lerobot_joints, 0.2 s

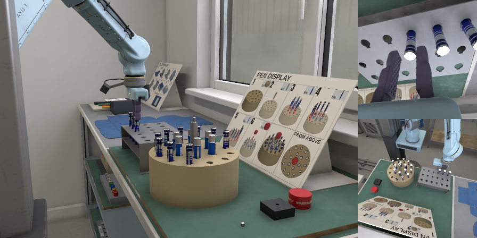R joints 36 39 -22 96 3 56 10, 405 -412 150, 0 0 -100, 100 0 0, 23. Torso joints 525. Camera -627 -163 350, 92 -35 -20, -36 -93 0
{"j1.pos": 35.5, "j2.pos": 38.8, "j3.pos": -21.7, "j4.pos": 96.4, "j5.pos": 3.2, "j6.pos": 56.2, "j7.pos": 9.9, "grip.pos": 32, "t1.pos": 524.6}

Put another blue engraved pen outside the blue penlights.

{"j1.pos": 35.8, "j2.pos": 39.7, "j3.pos": -21.3, "j4.pos": 97.1, "j5.pos": 4.2, "j6.pos": 54.3, "j7.pos": 9.9, "grip.pos": 32, "t1.pos": 524.7}
